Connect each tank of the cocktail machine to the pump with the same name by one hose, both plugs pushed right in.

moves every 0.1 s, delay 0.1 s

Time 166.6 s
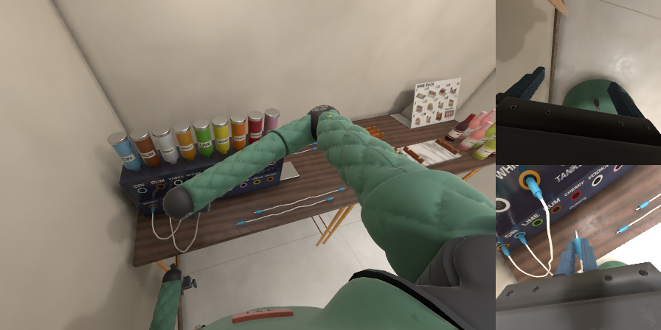C546 R457657345503588548600501493013e565588381 L418804308499600502596500530110e438686197

R465493487500490501500e469496500
R464496488500491501500
R464497492500492500500
R462497494500493500500e468497497
R460498497500493501500
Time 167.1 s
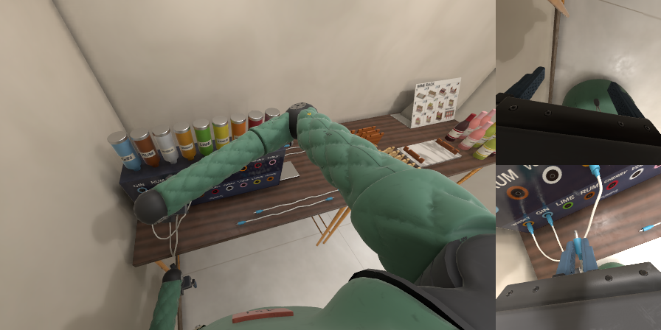C546 R438654340495588547599500510013e548586382 L418804308499600502596500530110e438686197

R460498500500493501500
R460498503500493500500e472496496
R462498505500493500500
R465498507500494501500
R469499509500495501500e482497496
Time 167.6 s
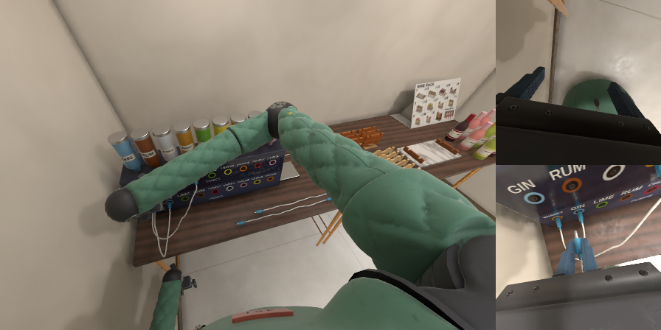C546 R417655342489588546597500522013e531584379 L418804308499600502596500530110e439686197

R472500515500497501500
R474501519
R480501518500499501500
R486500514
R493499507
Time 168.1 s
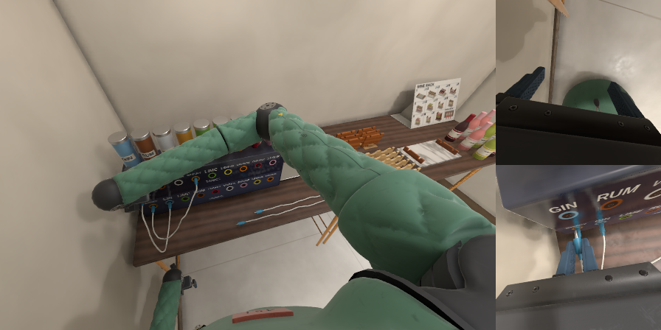C546 R403656350487588545596501526013e524583377 L418804308499600502596500530110e439686197

Re496497500
hold
hold
hold
hold
R502498500
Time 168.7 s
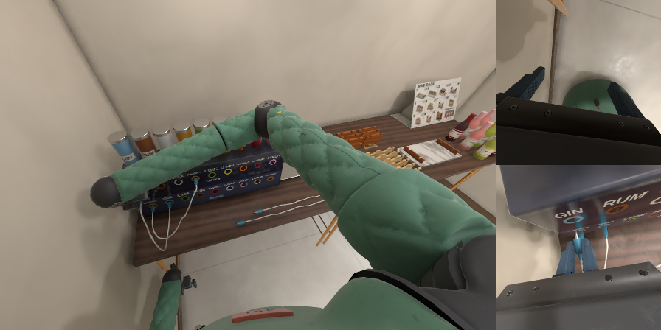C546 R402655352486588546596501526013e522582377 L418803308499600502596500530110e439686197

R503498501
hold
hold
hold
R500499499
R499500500501500499500
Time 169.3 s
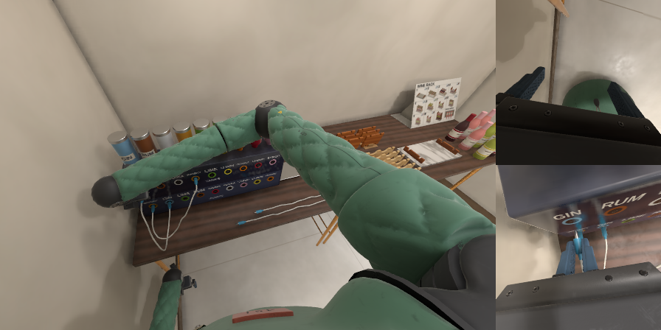C546 R402655352486588546596501526013e523582378 L418803308499600502596500530110e439686197

R498500502
R499499504
R499498505
R500498504
R500499503
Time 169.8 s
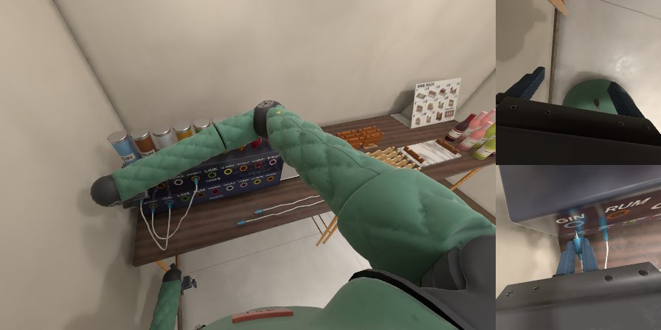C546 R401656354487588546596500526013e522582377 L418803308499600502596500530110e439686197

R501499503
R500499503
R500498503
R500498503
R501498504
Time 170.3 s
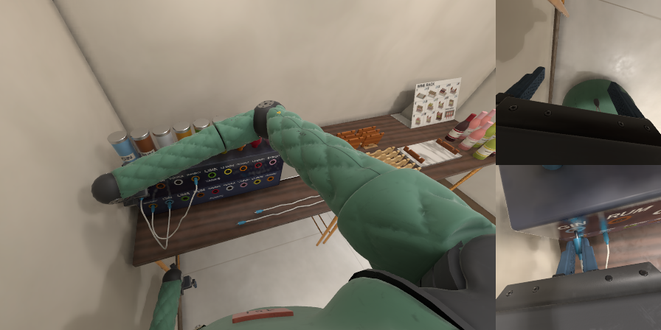C546 R400656356487588546596500526013e522582377 L418803308499600502596500530110e439686196

R500499505
R500500506
R500500505
R500500504
R500500504
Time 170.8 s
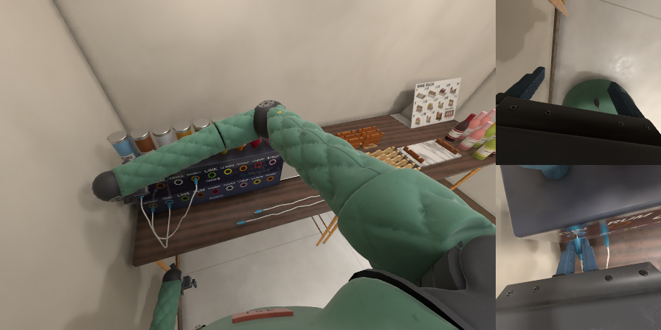C546 R400655358487588546596500526013e522581378 L418803308499600502596500530110e439686197

R500500505
R500500506
R500500506
R500500506
R500500506
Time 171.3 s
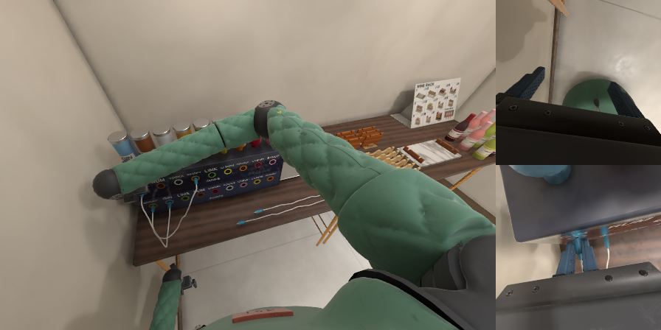C546 R399655359487588546596500527013e522582378 L418803308499600503596500530110e439686197

R500500505
R499500506
hold
R499501507
R501500500
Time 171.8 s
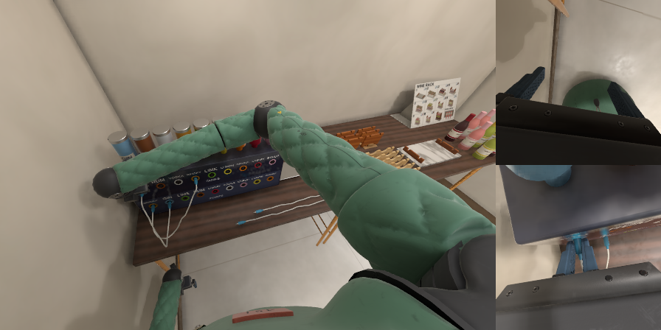C546 R399655360488588545596500527013e522582378 L418803309499600503596500530110e438686198

hold
hold
hold
hold
hold
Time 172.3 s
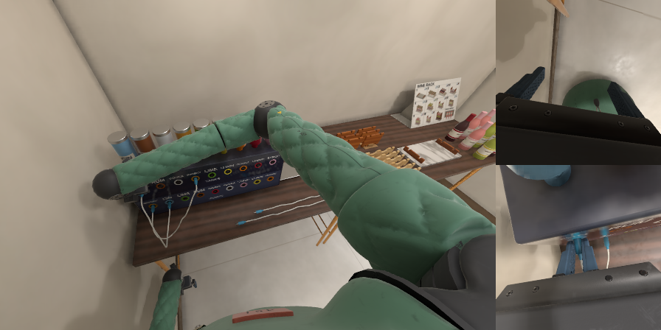C546 R399655359487588546596500526013e522582377 L418803308499600502596500530110e439686197

R501500499
R502501498
hold
hold
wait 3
R501500499499500500515
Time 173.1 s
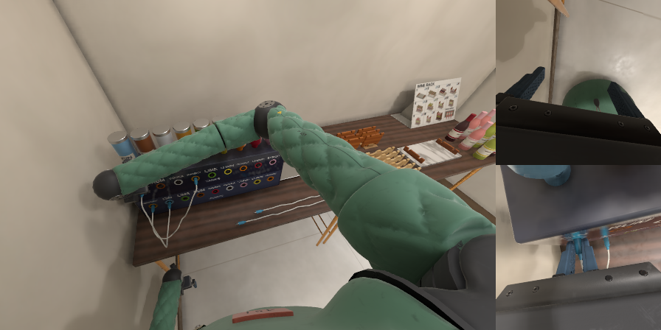C546 R400655359487587547596500526013e522582377 L418803308499600502596500530110e439686197

R501500500
hold
R501499500
hold
hold
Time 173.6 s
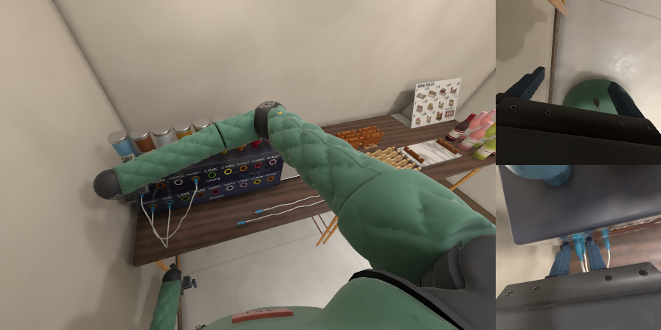C546 R399656359487588546596500526028e523582377 L418803308499600502596500530110e439686196

hold
R502486493
R504475487
R507471483500498500500e501486503
R511476482501496500500
R520482485501491501500
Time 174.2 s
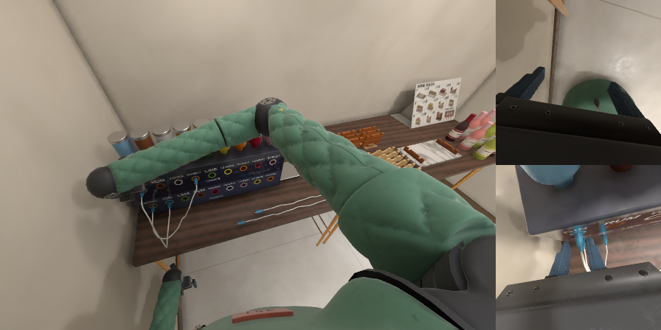C546 R401648355486588546596500527028e523579378 L418804308499600502596500530110e439686196

R531490489501488501500
R543493496502486501500e546489513
R550494499502486501500
R554495501501486501500e561488510
R553496501501486501500
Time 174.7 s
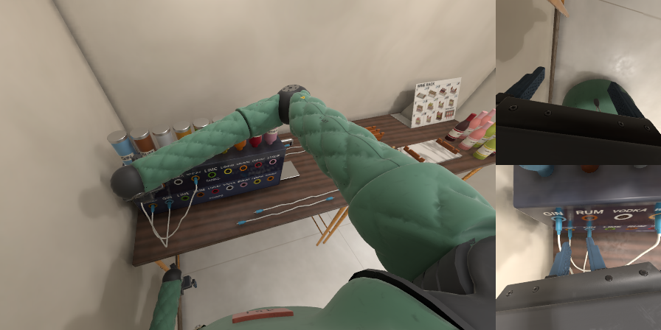C546 R419642351475586545588501547028e542572384 L418803308499600502596500530110e439686196

R551499500501484501500e564489503
R546500498501484501500
R545501500501484501500
R545505501501483501500e564491494
R545506502501483502500
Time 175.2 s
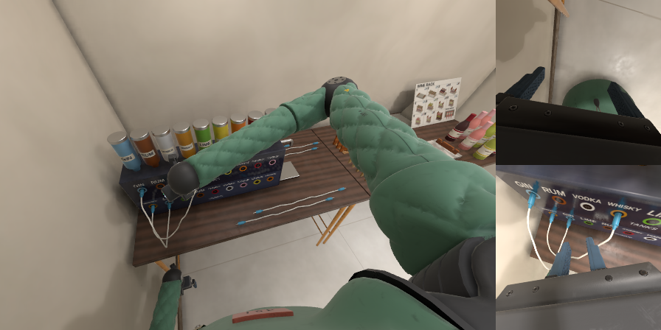C546 R446643351461584537571501570028e575567385 L418804308499600502596500530110e438686197

R544507501501483502500e564490487
R543508501501483502500
R543510501501483502500e558488481
R541512501501483501500
R538512500501483501500
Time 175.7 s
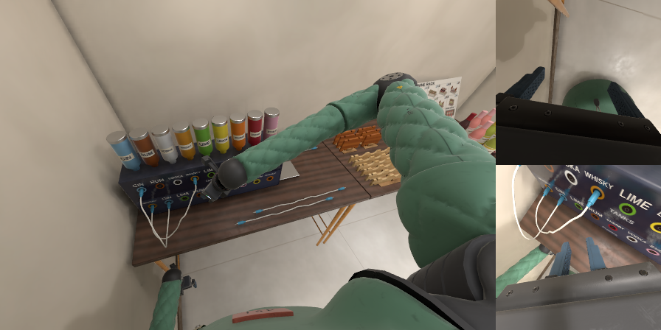C546 R470647353448582525545502589028e609561377 L417803308499600502596500530110e438686196

R535515500501483502500
R533516499500483502500e530480485
R532521498500483501500
R532527498500483501500e519490489
R530535498500483501500e516502491
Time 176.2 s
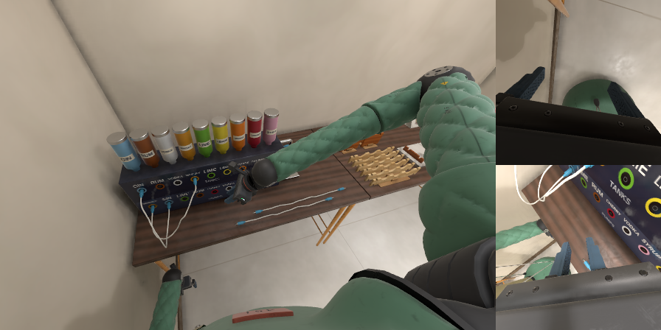C546 R489657355440580508515501599028e628554367 L417804308499600502596501530110e437686197

R528539498500483501500e505501497 Le500502502
R521541498500483501500e486494509
R514542498500483501500e466487521
R507544497500487500500e463496522
R503540497501492500500e467508517
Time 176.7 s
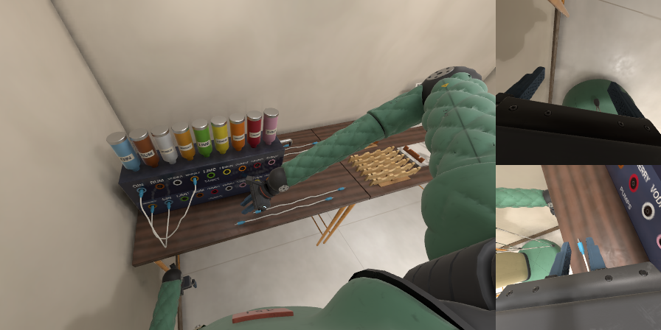C546 R502679355438578489484501599028e628554368 L416804308499600502596501530110e437686197

R501534495501495500500e473511514 Le500502502
R500523496500496500500e476507511
R500512496500498499500e483503508
R498501497
hold
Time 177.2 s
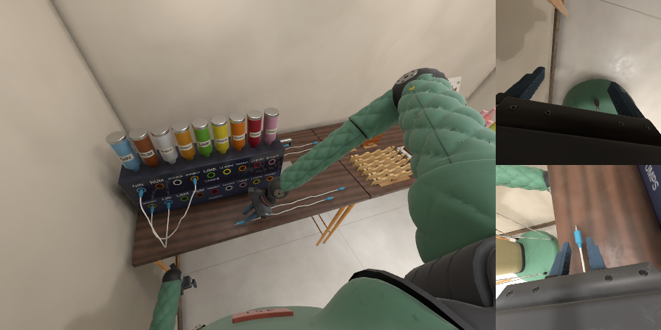C546 R504694356439578483474501597028e617557373 L417803308499600502596501530110e437686196

hold
hold
R496499495e500507500
R494500494
R493501494
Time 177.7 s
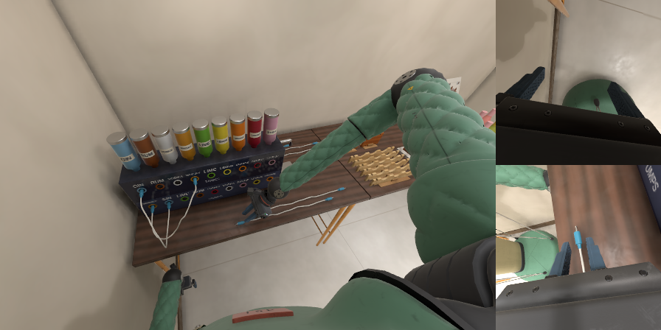C546 R504694356440578483474501597028e618558373 L417804308499600502596501530110e437686197

R493501494
R493502495
R494502495
R494502495e500512499
R495502495500501500500
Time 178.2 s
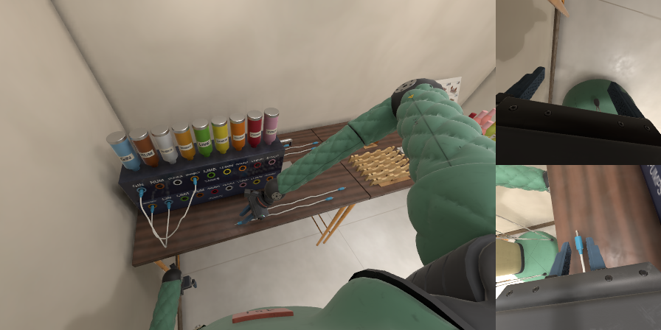C546 R501695354440578483474501597028e620564372 L417803308499600502596501530110e437686197

R495503495500501500503
R495503496e498510499
R496504496
R496504497500500500496e499510499
R497505497
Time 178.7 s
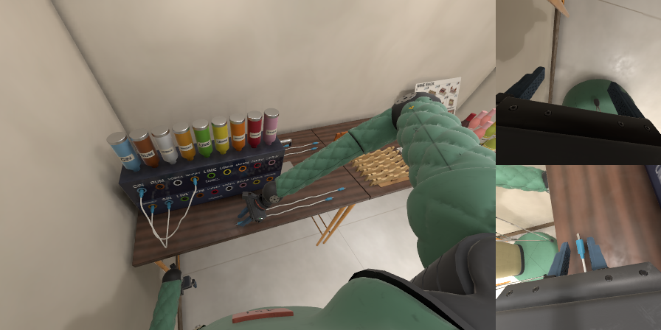C546 R499698353440578483475501597031e622572369 L417804308499600503596501530110e437686197

R498504497e502511497
R499503498
R499504498
R499504497e500510498
R499505497
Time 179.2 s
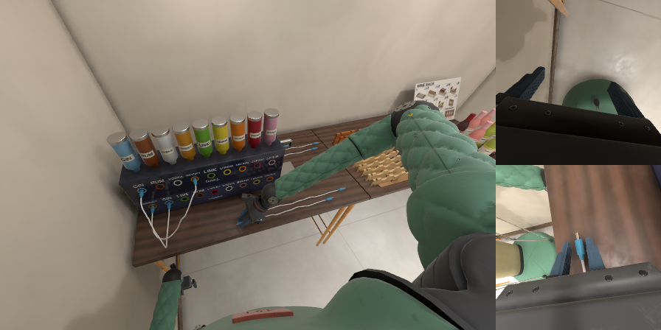C546 R498701353440578483475502597026e624577367 L417804308499600502596501530110e437686197

R500504498
R499501498
hold
hold
R499499498501500500474
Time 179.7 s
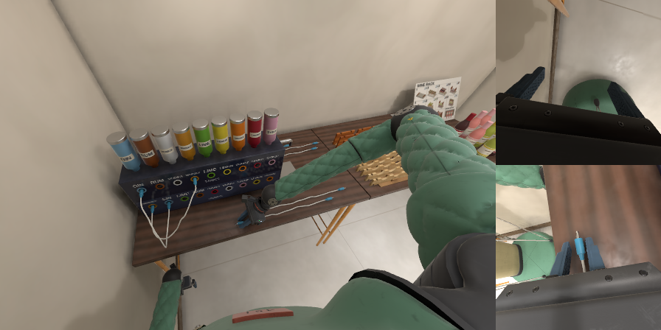C546 R498703353440578483475501597026e625580366 L417804308499600502596501530110e437686197

hold
hold
hold
hold
hold
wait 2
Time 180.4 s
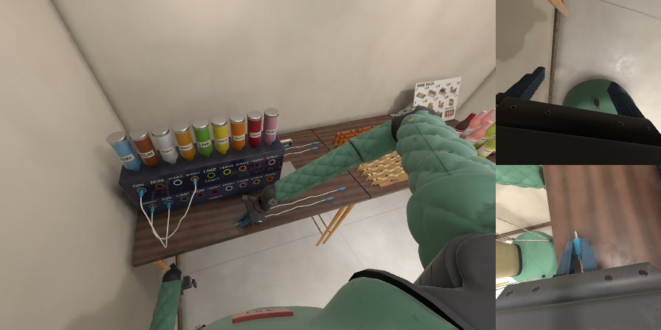C546 R498703353440578484475501597012e625580366 L417804308499600502596501530110e437686197

R496488500498503500500e506504496
R493477502496506499500e513506491
R490474503494508499500
R487476504493510500500
R486484505492513501500
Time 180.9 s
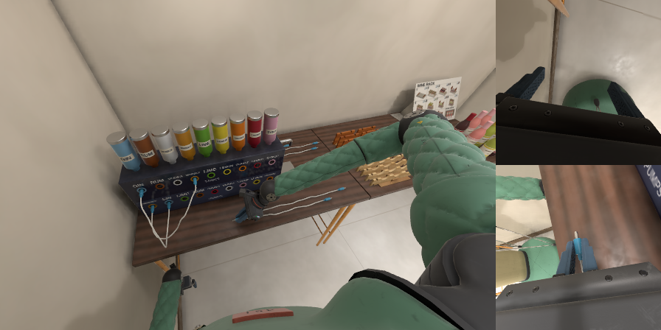C546 R495695354439578484484508598012e629582363 L417803308499600502596501530110e437686197

R486490504492514501500
R485493504492515502500
R485494504492515502500
R484495504492515502500
R483494505492514502500
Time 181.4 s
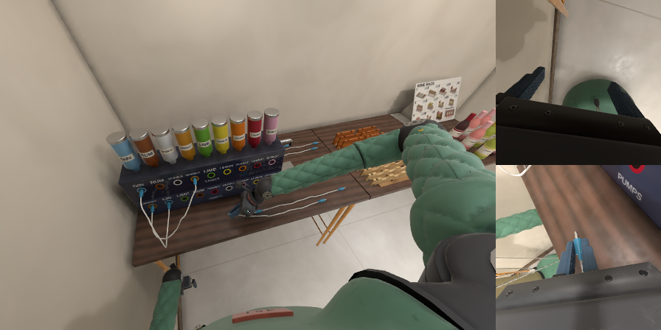C546 R488690356434574489509523597012e631588360 L417803308499600502596501530110e437686197

R483495505492514502500
R483496505492515502500
R483497505492515502500
R484498504492515502500
R485498503491515502500
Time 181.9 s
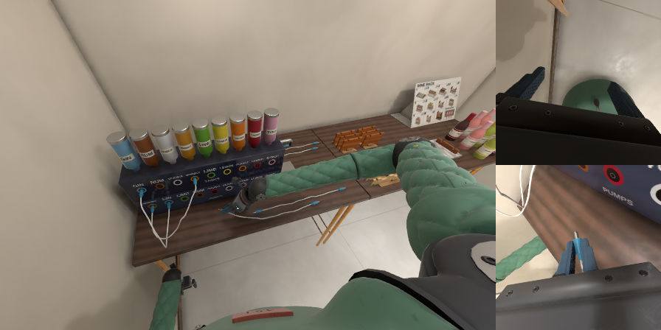C546 R479689359429571496533538586012e631600356 L417803308499600502596501530110e437686197

R485497503492515502500
R484496503493515502500
R484497502494515503500e495531485
R485497502495516505500
R485497501496516505500
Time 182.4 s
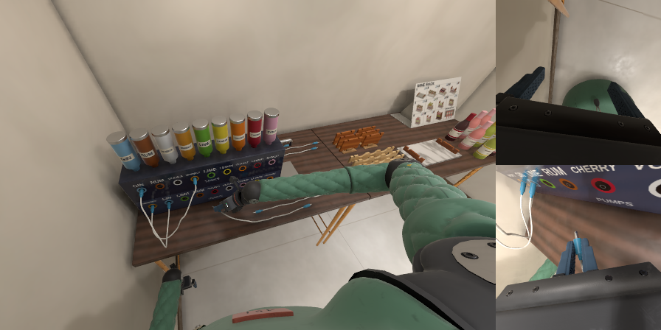C546 R470688360426567506552551568012e629616348 L417803308499600502596500530110e437686197

R485497501497516505500
R485497501497516505500
R486497501496516505500
R485496501496516505500e486537474
R485497502496516505500
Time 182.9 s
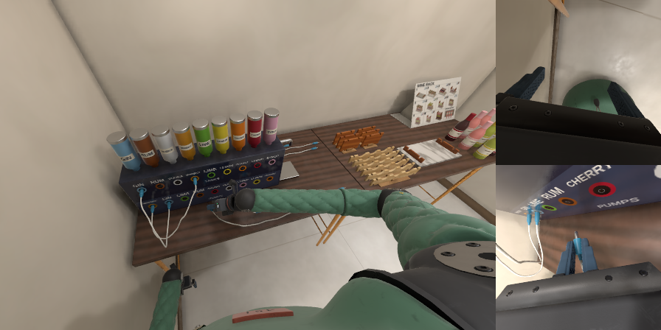C546 R462686361425562523564561547012e626636335 L417803308499600502596500530110e437686197

R484497503497517505500
R484496506498517504500
R484496508499516503500e473532477
R486497509499513502500
R489498508500509500500
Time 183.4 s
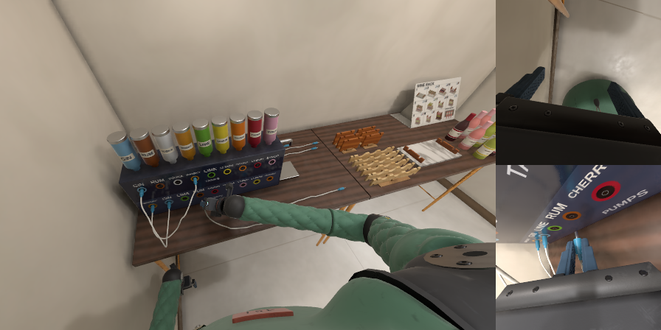C546 R453685365430558541570568524012e615655321 L417803308499600502596500530110e438686197

R494498504500505500500
R498498500
hold
R500498499501500500500
hold
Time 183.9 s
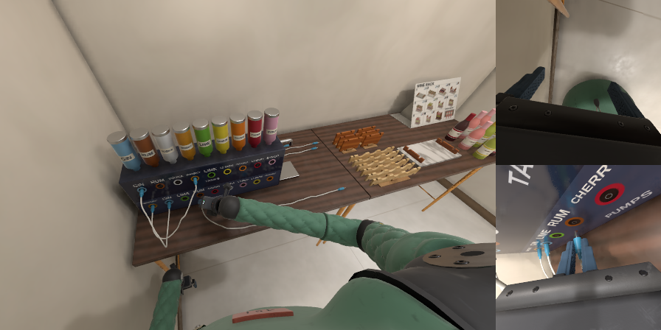C546 R451685367432558545571568519012e610659318 L417803308499600502596500530110e438686197

hold
hold
hold
R498499498
hold
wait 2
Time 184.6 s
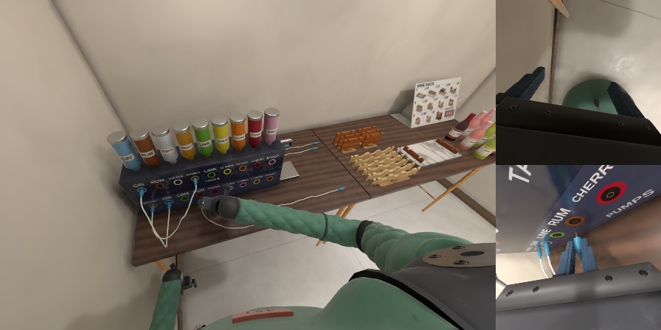C546 R450685366432558545571568519012e610660317 L417803308499600502596500530110e438686197

R500498500
R500498502500500499500
R500499503
R499499504
R498499504
R498499504
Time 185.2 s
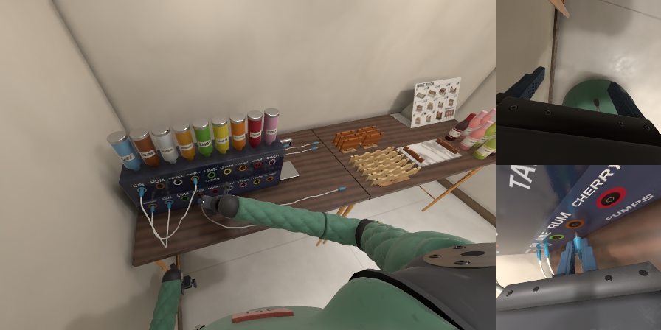C546 R450685368433558545571567519012e609659318 L417803308499600502596500530110e438686197

R499499503
R499499503
R499499503
R499499503
R499498503
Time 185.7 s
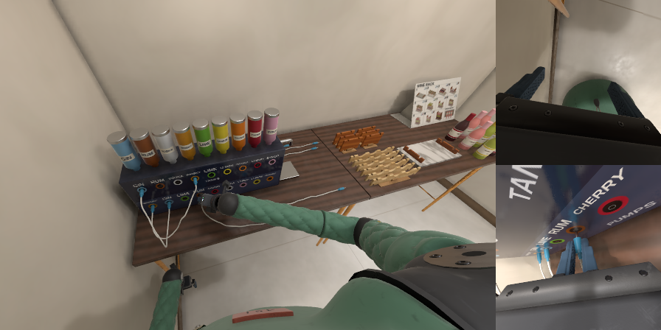C546 R450685370433559545571567519012e608659320 L417803308499600502596500530110e438686197

R498498503
R498499505
R498499504
R498499504
R498499504
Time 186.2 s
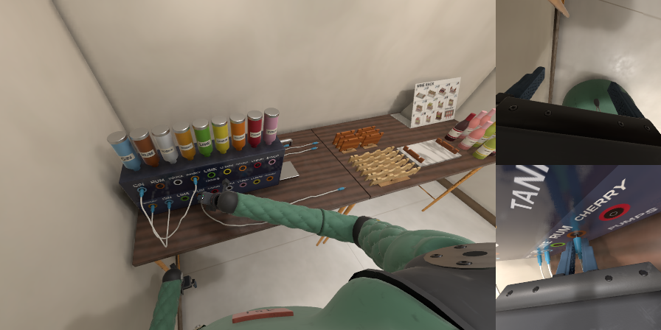C546 R449685372433558545571567519013e608659321 L417803309499600502596500530110e438686198

R498500504
R497499505
R497499505
R497499506
R497499505
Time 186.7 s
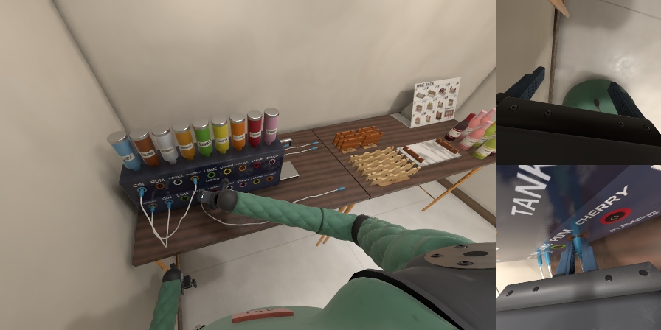C546 R449685374433559545572567519013e607658322 L417803309499600502596501530110e437686198

R497499505
R497499506
R497499507
R499499499
hold
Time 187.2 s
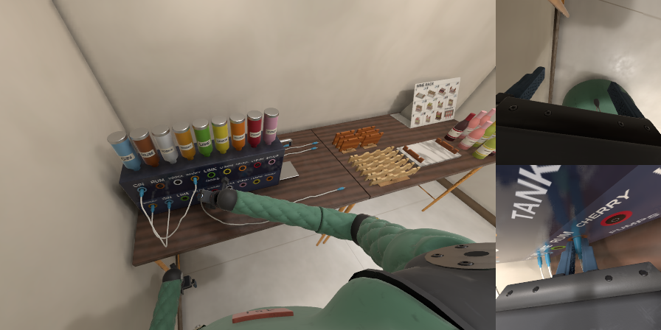C545 R448685375433559544572567519013e606658323 L417803309499600502596501530110e437686198

hold
hold
hold
hold
R499499498
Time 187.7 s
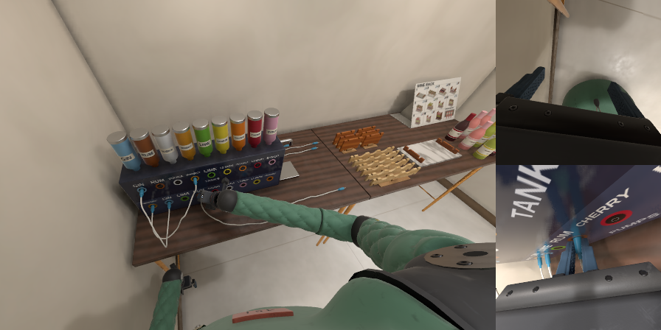C546 R449685374433559545572567519013e607659321 L417803308499600502596501530110e438686197

R500499497
hold
hold
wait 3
R500499498500500500515
hold
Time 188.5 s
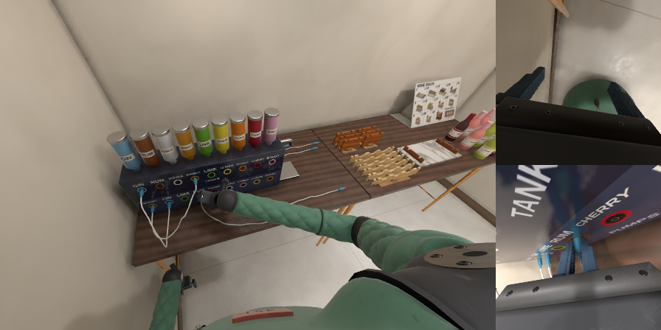C546 R449685374433558546571567519013e607659320 L417803308499600502596500530110e438686197

hold
R500498499
hold
hold
hold
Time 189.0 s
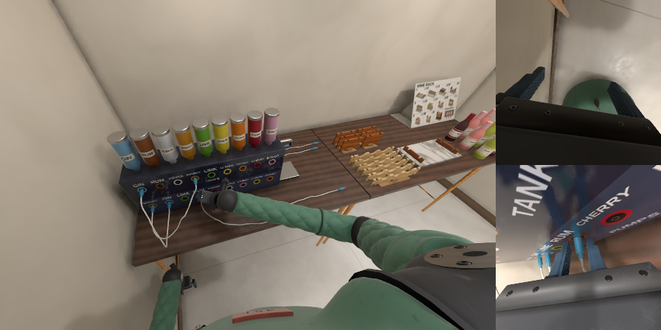C546 R449685374433558546571567519028e607659321 L417803308499600502596500530110e438686197

R507492493
R515486486
R523482483499501499500
R528482484499504497500e522492495
R531486488499508494500
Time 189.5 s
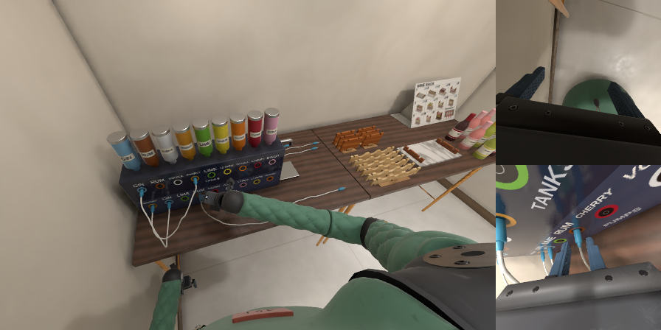C546 R456679368434559546572567518028e613658318 L417803308499600502596500530110e438686197

R532490492498511492500
R532493495498513490500
R534493496498514489500e505500497
R534494498498513490500
R535495499498513490500
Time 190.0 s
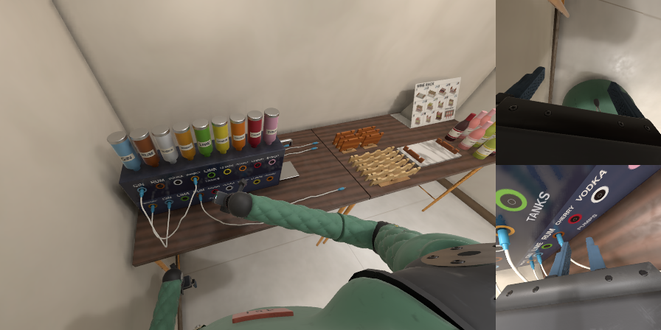C546 R473675365455570556584555499028e619657315 L417803308499600502596500530110e438686198

R536497499497514489500e503500498
R535498498497514489500
R532498498498514490500
R531499498498514490500e499501500
R531499497497514490500
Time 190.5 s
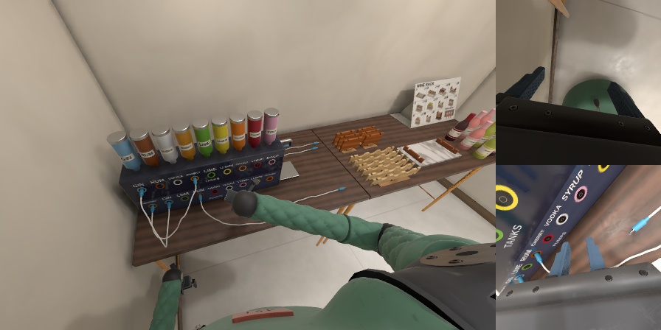C546 R490674365483578560589539475028e622656312 L417803308499600502596501530110e437686197

R531499496496515492500
R529501495495515494500
R529502494494515494500e499503496
R529503494494515494500
R528503495494516495500
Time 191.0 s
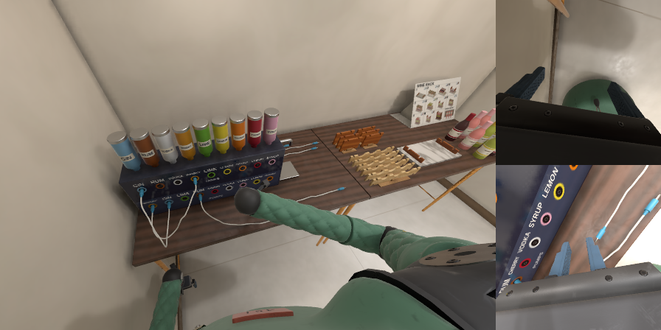C546 R506675364508584553583524450028e623657310 L417803308499600502596501530110e437686198

R527504495494516495500
R526504495495515495500e500502497
R520504496496512496500e505492509
R513503497497509497500e508483520
R508502497497507498500e512469537
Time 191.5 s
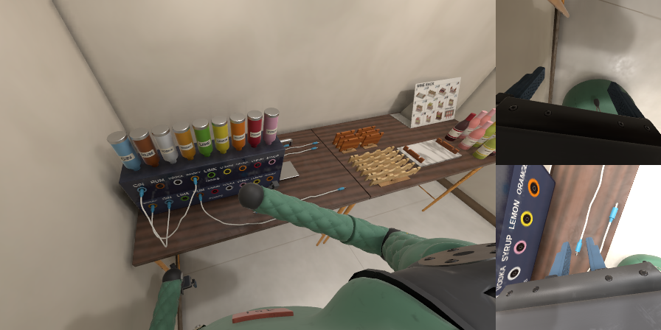C546 R518677362526587541569513429028e624657309 L417803309499600502596501530110e437686198

R510502497497507498500e517454551
R516504496496510497500e517448552
R522506494495513496500e514450544
R520506494495512496500e510462532
R515504495496509497500e505475520
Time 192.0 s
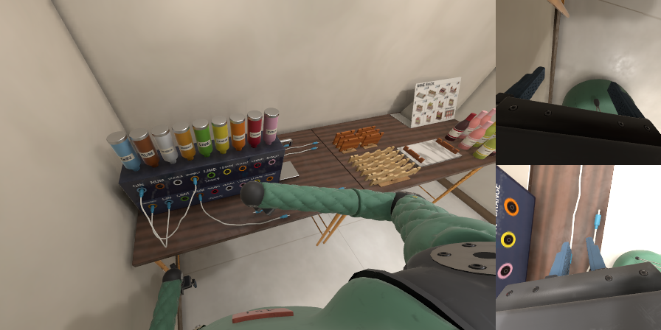C546 R526680361538588530556505417028e632635330 L417803308499600502596501530110e437686197

R508502496497506499500
hold
hold
hold
R504505499500503500500e501499500
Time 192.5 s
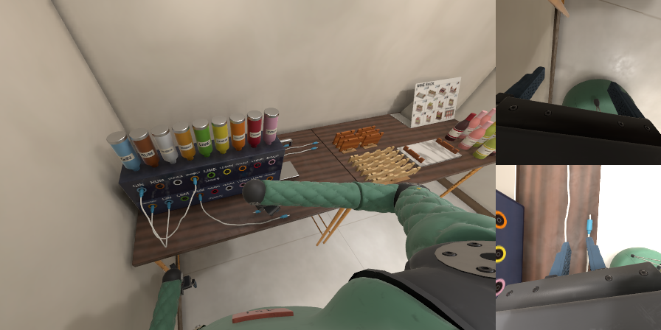C546 R529682360541588524550501413028e634629335 L417803308499600502596501530110e437686197

R510512499500506500500
R515517499500509500500
R517520498500511500503
R518522498500512500500
R518522498500512500500
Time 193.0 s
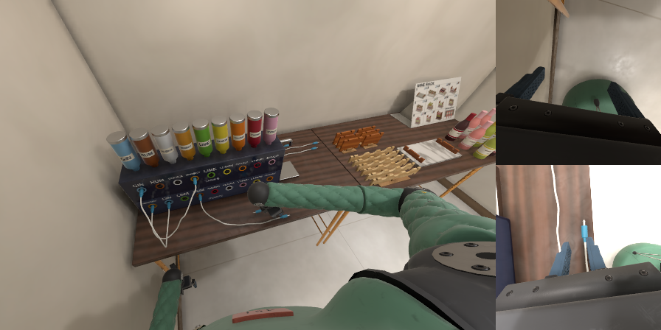C546 R536690361544588518536501407031e637630331 L417803308499600502596501530110e437686197

R514517498500509500496e506501493
R510511498500506499500
R505505499
R501501499501501500500
hold
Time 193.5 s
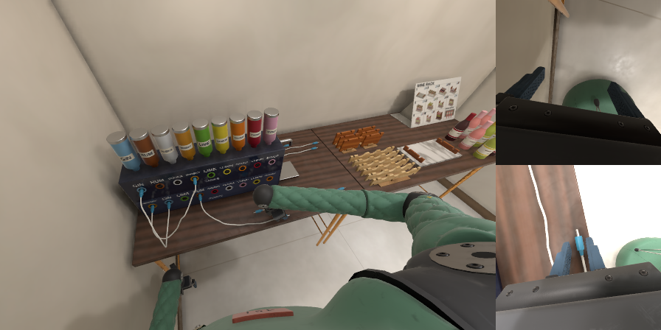C546 R541698361546588512525500403027e640631327 L417803308499600502596501530110e437686197

hold
hold
hold
R500500499
R500502499
R500503498
